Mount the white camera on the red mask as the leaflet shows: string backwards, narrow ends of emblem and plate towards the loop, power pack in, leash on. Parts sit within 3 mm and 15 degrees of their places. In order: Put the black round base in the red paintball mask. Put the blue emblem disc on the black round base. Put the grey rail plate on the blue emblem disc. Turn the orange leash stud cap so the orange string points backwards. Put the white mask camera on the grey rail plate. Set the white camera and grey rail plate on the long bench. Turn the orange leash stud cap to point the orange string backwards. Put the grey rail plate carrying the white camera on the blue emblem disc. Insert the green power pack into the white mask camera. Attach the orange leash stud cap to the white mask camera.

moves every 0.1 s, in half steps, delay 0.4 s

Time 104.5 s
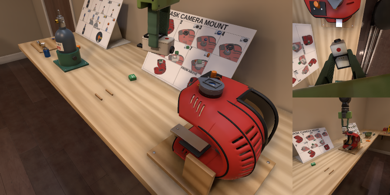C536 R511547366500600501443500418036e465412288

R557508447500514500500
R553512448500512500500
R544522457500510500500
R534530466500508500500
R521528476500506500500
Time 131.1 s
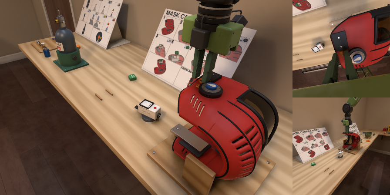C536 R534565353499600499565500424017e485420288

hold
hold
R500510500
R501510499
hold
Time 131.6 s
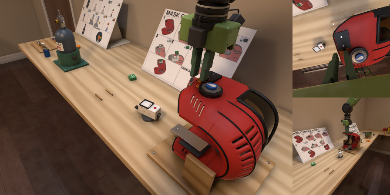C536 R533564354499600500565500424016e484420288

hold
hold
R499504501
R499500501
R501500501
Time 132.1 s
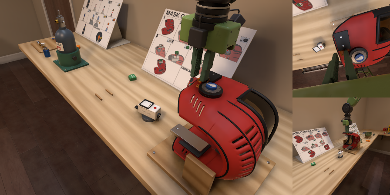C536 R534564354499600500565501424017e484420288

R504500499
R504504499
R501506499
R500506500
R500510500
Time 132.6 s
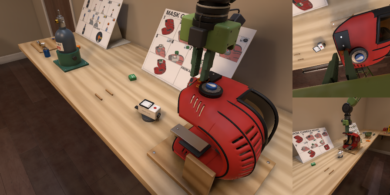C536 R534564354499600500565501424017e484420288

R500512500
hold
R500514500
hold
hold
R500508500
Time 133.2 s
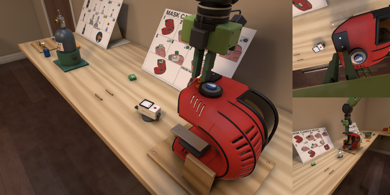C536 R534565354499600500565501424016e485420288

R499502501
R500494500
R500486500500498500500
R500486500500486500500
R499492501500472500500
R500498503500466500500
R500498503500466500500
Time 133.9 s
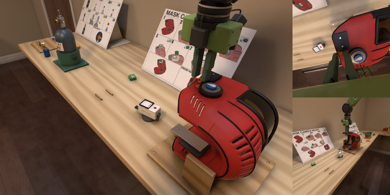C536 R534564354499600500565501424017e484420288

R500500500500464500500
R500500500500464500500
R500500503500464500500
R500500503500464500500
R500500500500466500500
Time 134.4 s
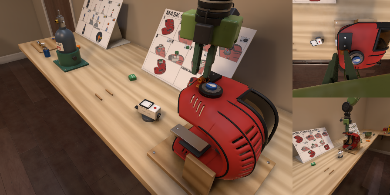C536 R534562354499600499586501448017e484419287

R500500500500466500500
R500502500500464500500
R499502501500464500500
R499500501500464500500
R499500501500464500500
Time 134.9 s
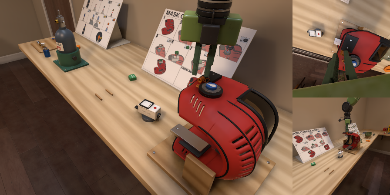C536 R534562354499600499598501480017e484419288

R501500501500464500500
R501500501500466500500
R500500500500466500500
R500500500500464500500
R501502501500464500500
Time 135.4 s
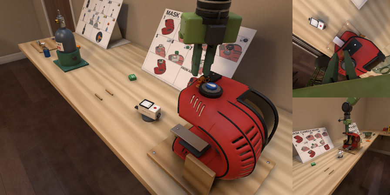C536 R533562355500600499599501512017e483419288

R501502501500464500500
R499504501500466500500
R499504501500470500500
R500504500500476500500
R500504500500482500500
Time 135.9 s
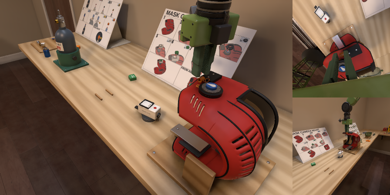C536 R534562355500600499588501548017e484419288

R500502500500490500500
hold
hold
R500500500500500500503
R500500500
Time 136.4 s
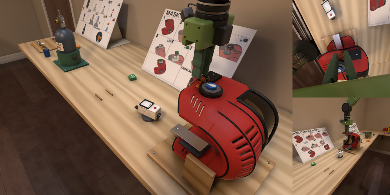C536 R533563355500600499576501565017e484420289

hold
hold
R500504500
R501506501
R501508501
R500506500
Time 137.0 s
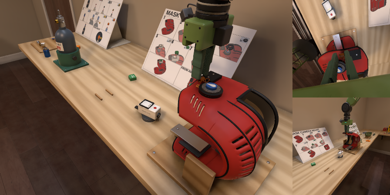C536 R533563355500600498576501565020e484420289

R500504500
R500504500
hold
hold
R500504500500500500481
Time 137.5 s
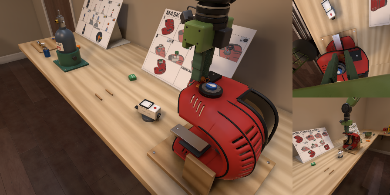C536 R534565355500600499576501565020e484420289

hold
hold
hold
hold
hold
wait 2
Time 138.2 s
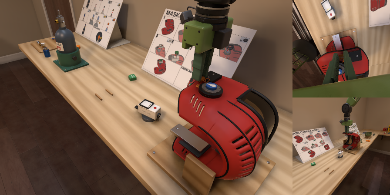C536 R533565355500600499576500565015e484420289

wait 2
R501498501
R500494500
R500490500
R501488499
R504486499
R506486497
hold
R500498500
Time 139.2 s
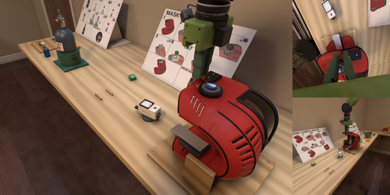C536 R534563355500600499576500565014e484420288

hold
hold
R504500499500508500500
R507500499500516500500
R511500497500522500500
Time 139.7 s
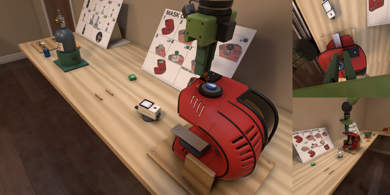C536 R534561354500600499576500565014e484419287

R513500496500526500500
R517498495500530500500
R517498495500532500500
R517500497500534500500
R516500499500534500500
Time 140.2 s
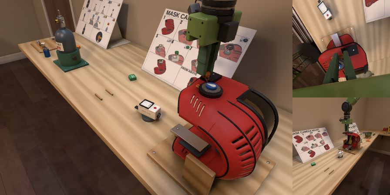C536 R536561354500600499585501552014e485419287

R516498499500534500500
R516498496500534500500
R514500494500532500500
R513500493500532500500
R513500493500534500500
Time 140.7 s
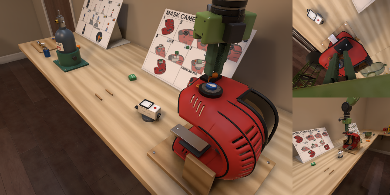C536 R541561353500600499597501525014e487420287

R511502494500534500500
R510502493500534500500
R510502493500532500500
R510502493500532500500
R509502494500534500500
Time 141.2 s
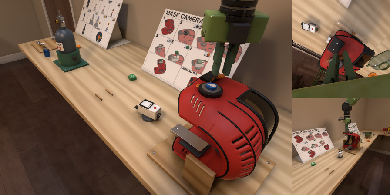C536 R545561352499600499600501493014e489421286

R509500494500534500500
R510502493500532500500
R510502493500532500500
R510502493500534500500
R511502494500534500500
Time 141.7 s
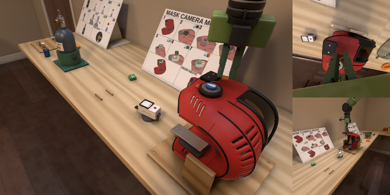C536 R548561350499600499591501458014e491421285

R511506494500532500500
R507508496500526500500
R504510496500520500500
R503512497500512500500
R501510499500506500500
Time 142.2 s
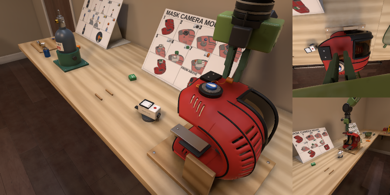C536 R551562348499600500575501434014e493421284

R500506500
hold
hold
R500500500500500500514
R500500500500500500510
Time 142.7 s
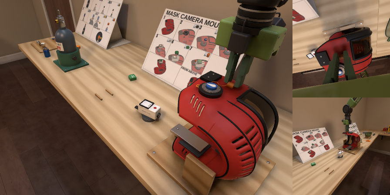C536 R552565347498600500565501424014e495423284

hold
hold
hold
hold
R500494500
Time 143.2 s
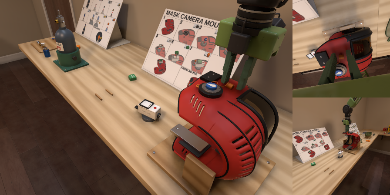C536 R552565347498600500565501424024e495423284

R500490500
R500488500500496500500
R500490500500488500500
R500494497500478500500
R500496497500470500500
R501500499500466500500
R501500499500466500500
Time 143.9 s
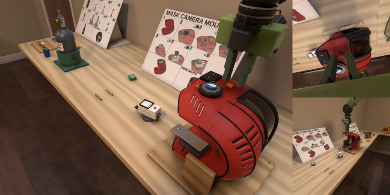C536 R552563347498600500566501425024e494422284

R500500497500466500500
R500500497500466500500
R500500497500466500500
R500500497500466500500
R500500497500466500500
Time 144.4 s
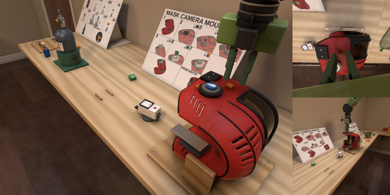C536 R552562347499600499584501446024e494422283

R501500499500466500500
R501500499500466500500
R500500497500466500500
R500500497500466500500
R500500497500466500500
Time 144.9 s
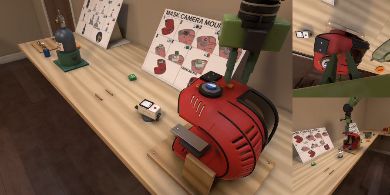C536 R551562346499600499597501477024e494421283

R499500499500466500500
R500498497500466500500
R501500499500466500500
R501500499500466500500
R500500500500466500500
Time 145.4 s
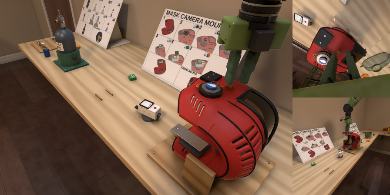C536 R552562345499600499599501510024e494421282

R500500497500466500500
R500500497500466500500
R500500497500470500500
R500500500500476500500
R500500500500482500500
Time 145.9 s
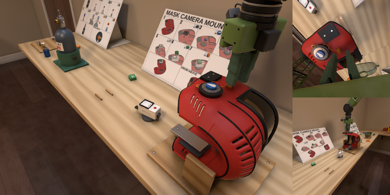C536 R551562345500600499591501542024e494421282

hold
hold
hold
hold
R500502500500502500495
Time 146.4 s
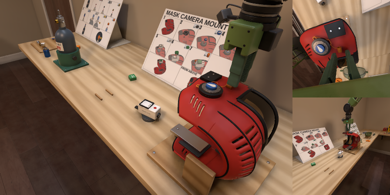C536 R551562344500600499577501564024e494421282

R500504500500504500500
R497508500500508500500
R497510500500510500500
R499510499500508500500
R499510499500506500500
R499510499
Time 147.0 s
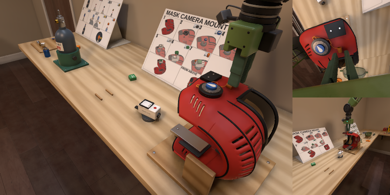C536 R551562344500600499578501563020e494421282

R499510499
R500508500
R500506500
hold
hold
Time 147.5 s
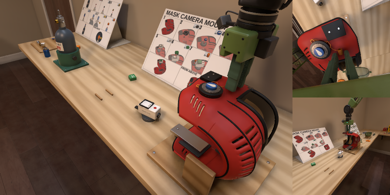C536 R551565344500600499581501558019e494422283

hold
R500500500500500500481
hold
hold
hold
hold
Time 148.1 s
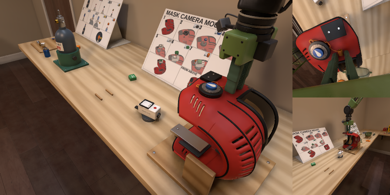C536 R551566344500600499581501558019e495423284

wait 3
R500496500
R499492501
R499486501497500497500
R500486503493500493500
R499488504485498487500
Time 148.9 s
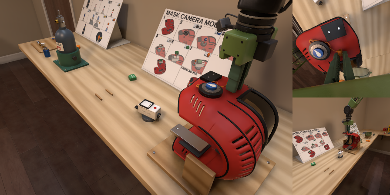C536 R551566344500600499581501558011e495422283

R499490504478498483500
R499492501473500481500
R499492501475500480500
R500492503473498479500
R500490503473498479500
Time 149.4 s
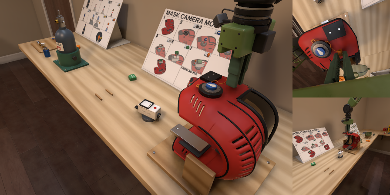C536 R550563345507599491581500559011e490422286

R500490506473498479500
R499490504475498480500
R497492506475498480500
R499492504473500479500
R496492504473500479500
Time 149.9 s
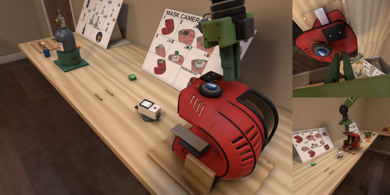C536 R550560345525591467580499560011e484426296

R496492504472498480500
R497490506475498480500
R499492507475498480500
R496494507473498479500
R493496507473498479500
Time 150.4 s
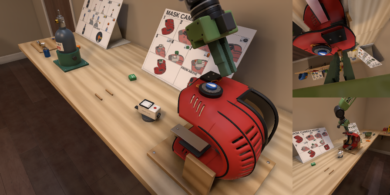C536 R550558346540576449579499561011e481431305

R493498507475498480500
R494498506475500480500
R496500507473500479500
R496498507472498480500
R494498506473498481500
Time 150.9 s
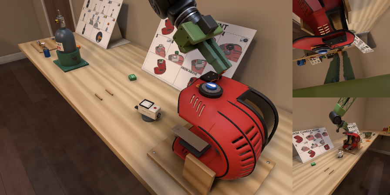C536 R549556348554552434578498563011e477440317

R494500506475500480500
R494500508475500480500
R494500508476498481500
R496498507480498486500
R499500504487500490500
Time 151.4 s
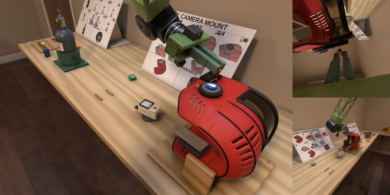C536 R547556350562524426577499564011e476452328

R499500501494500494500
hold
hold
hold
R500504500
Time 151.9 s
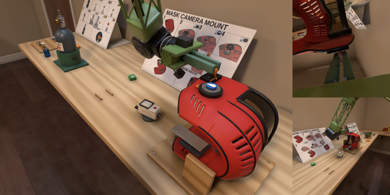C536 R546555352565500424576500565011e477463336

R500508500
R501508501
R500506500
R500504500
R500504500
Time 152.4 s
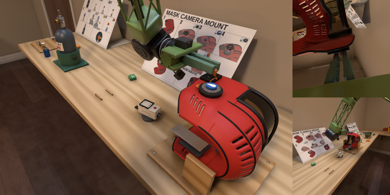C536 R546556352565499424576500565011e477464336

hold
hold
R500502500
hold
hold
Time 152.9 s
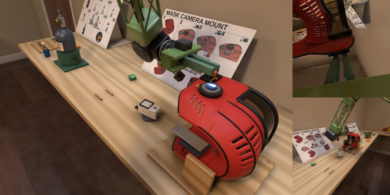C536 R546557352565498424576500565011e477465337

R499502501500500500514
R499502501500500500513
hold
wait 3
R499498501
R496496504
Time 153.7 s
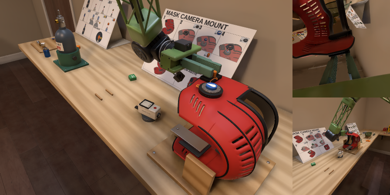C536 R546557352565499424576500565024e477465337

R493494507
R493490510
R493486510
R493484507
R494488506
R497494503
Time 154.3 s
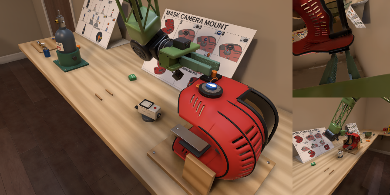C536 R545556353565499424576500565024e476465337

hold
hold
R499500499504500504536
R497500497510502510500
R497498494517502514500
R497498494521500516500
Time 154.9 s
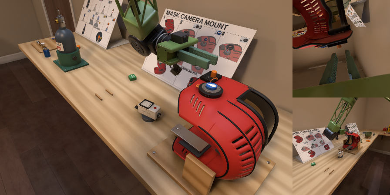C536 R543553355565499424576500565024e474463336

R494496494524500519500
R494496494525502520500
R494496494527502521500
R493496493527502521500
R493496493527502519500
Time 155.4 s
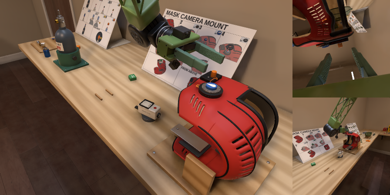C536 R542553354564516424577500564060e473453330

R494496491525502520500
R496498493527502521500
R496500493527502521500
R497502491527502521500
R497504489525502520500
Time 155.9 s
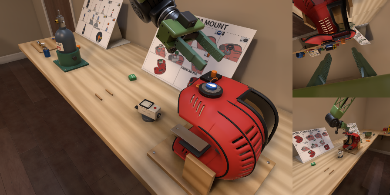C536 R541552352557543430578499563060e471442322

R496504490525500520500
R496504490527500521500
R496504487527502521500
R496506487527502521500
R496506487525502520500
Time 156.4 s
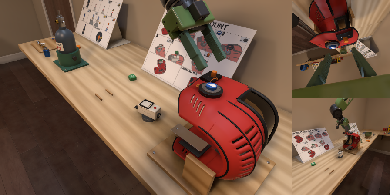C536 R540552350545569443579499561060e473430309

R496502487525502520500
R496504490527502521500
R497504489527502521500
R497504489525502520500
R497506489525502520500
